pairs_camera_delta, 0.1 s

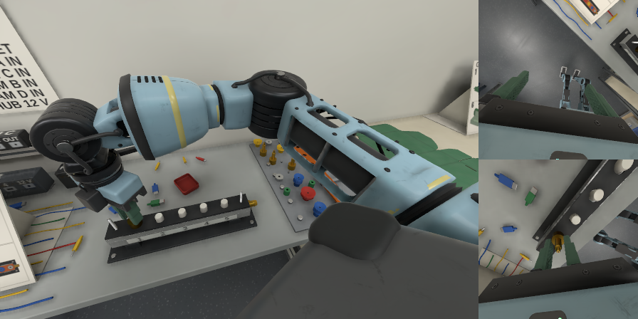R -230 118 392, 0 76 65, 92 25 -30, 22. L -399 153 50, 0 77 64, 77 -41 49, 110. Base. Head -40 40. Camera 441, 0 -77 -64

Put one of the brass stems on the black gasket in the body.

R: position x=+0 y=-4 z=-3 rotation rx=-0.1 ry=+0.0 rz=-0.1 | L: position x=+0 y=+0 z=+0 | base forward=+0 left=+0 turn_left=+0.0
